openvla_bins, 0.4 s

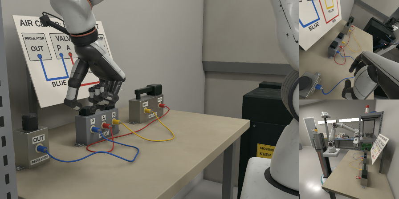R -169 35 831, -26 96 6, 60 11 80, 16, tips 24 40 154, 24 94 157, 9 62 105, -14 58 94, -30 55 85. Base. Camera 338, 0 -98 -19

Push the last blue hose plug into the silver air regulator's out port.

done
